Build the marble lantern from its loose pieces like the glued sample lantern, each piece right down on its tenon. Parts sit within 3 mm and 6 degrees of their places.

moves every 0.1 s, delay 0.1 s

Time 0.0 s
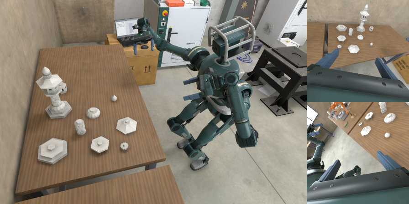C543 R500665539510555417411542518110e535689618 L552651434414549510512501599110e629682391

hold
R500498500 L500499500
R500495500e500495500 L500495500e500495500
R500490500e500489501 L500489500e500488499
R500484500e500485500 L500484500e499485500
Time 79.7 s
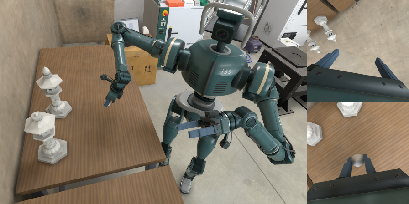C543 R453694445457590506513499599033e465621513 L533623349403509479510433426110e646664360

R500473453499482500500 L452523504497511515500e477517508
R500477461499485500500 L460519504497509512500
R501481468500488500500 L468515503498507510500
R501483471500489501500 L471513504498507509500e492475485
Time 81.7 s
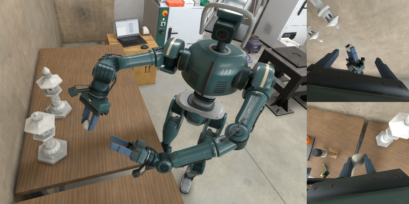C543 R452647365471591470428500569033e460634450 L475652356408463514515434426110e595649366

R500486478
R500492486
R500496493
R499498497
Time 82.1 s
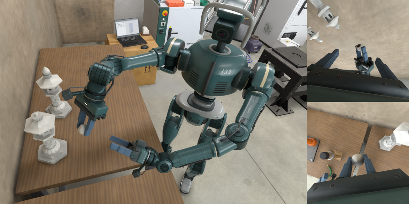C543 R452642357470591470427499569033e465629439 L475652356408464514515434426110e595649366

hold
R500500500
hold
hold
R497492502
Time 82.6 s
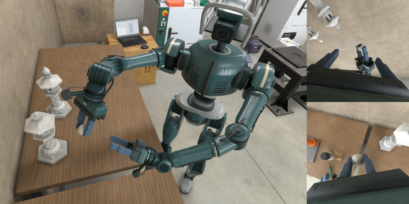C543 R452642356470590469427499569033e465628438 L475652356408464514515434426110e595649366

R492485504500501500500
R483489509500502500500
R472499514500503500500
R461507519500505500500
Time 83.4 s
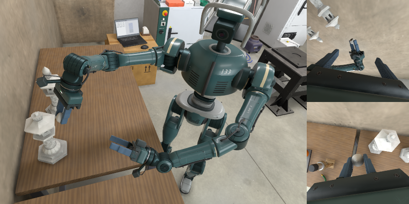C543 R427643370467591474437499577033e460628448 L475652356408464514515434426110e595649366

R453514524500508500500
R453513524500508500500
R454513523500507501500
R460513520500506501500
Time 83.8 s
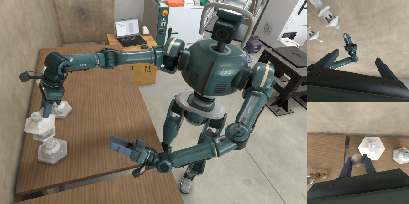C543 R406649382464591478447499584033e458629454 L475652356408464514515434426110e595649366

R467513517500504501500
R479511511
R490509505500501500500
R496505502
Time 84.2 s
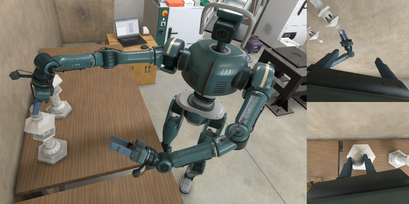C543 R394655388462590480451499587033e458629456 L475652356408464514515434426110e595649366

R498503501
R499502500
R500502500
hold
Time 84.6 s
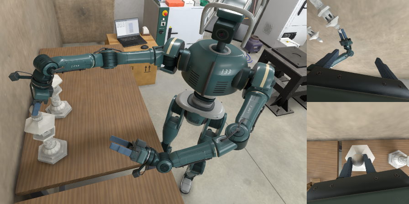C543 R393656389462590480451499587033e458630456 L475652356408464514515434426110e595649366

hold
hold
R499500500
R499502500
R499503500
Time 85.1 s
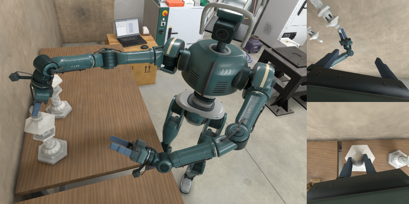C543 R393657389462590480451499587033e458630456 L475652356408464514515434426110e595649366

R500505500
R500506500
R500505500
R500505500
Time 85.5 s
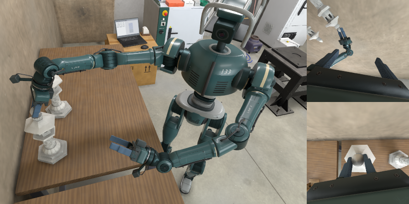C543 R393659389462590480451499587033e458631456 L475652356408464514515434426110e595649366

R500505500
R500505500
R500506500
R500508500
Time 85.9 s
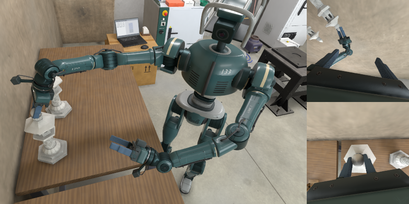C543 R393660389462590479451499587033e458632457 L476651356408464514515434426110e595649366

R499501500500500500500
R499501500
hold
hold
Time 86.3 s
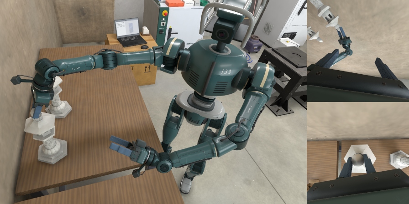C543 R393660389462590479451499587033e458632457 L475652356408464514515434426110e595649366

hold
hold
R500501500500500499513
hold
hold
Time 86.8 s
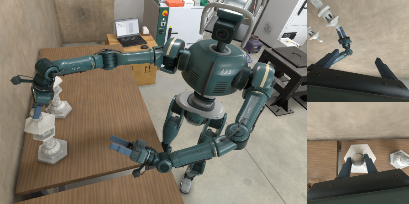C543 R393661389463590479451500587043e458632457 L475652356408464514515434426110e595649366

hold
R500499500500499500524
R500492500
R500482500
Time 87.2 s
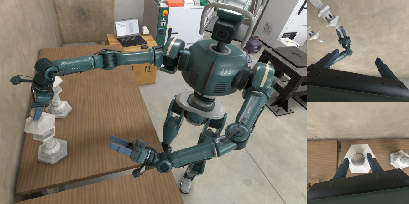C543 R393660389463590479450500587059e458632457 L475652356408464514515434426110e595649366

R502474501
R504470502
R508473506
R514478510500501501500
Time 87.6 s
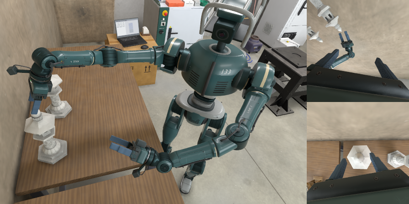C543 R394648389463590479450500587070e458627456 L475652356408464514515434426110e595649366

R523484516
R531489521
R533492523
R532493522
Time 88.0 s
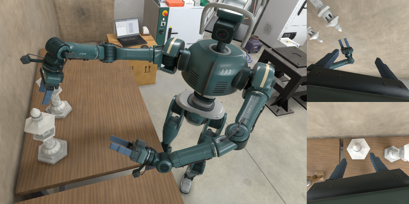C543 R406642397461590479451499587070e456628466 L475652356408464514515434426110e595649366

R526494518
R518496512
R510499507
hold
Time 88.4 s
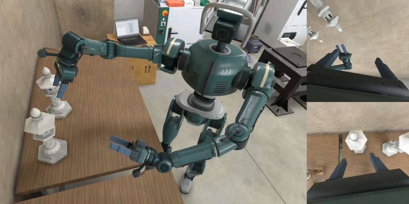C543 R416639403461590479451499587070e455629476 L475652356408464514515434426110e595649366

hold
hold
hold
hold
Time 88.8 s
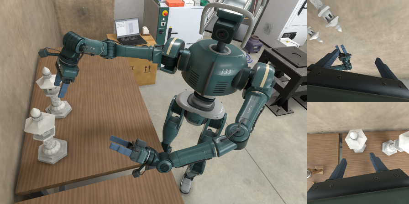C543 R416639403462590479451499587070e455629476 L475652356408464514515434426110e595649366

hold
hold
hold
hold
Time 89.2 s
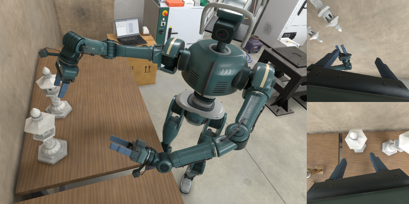C543 R416639403462590479451499587070e455629476 L475652356408464514515434426110e595649366

hold
hold
hold
hold
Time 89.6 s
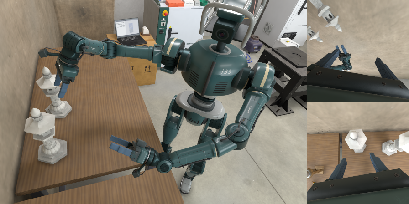C543 R416639403462590479451499587070e455629476 L475652356408464514515434426110e595649366

done
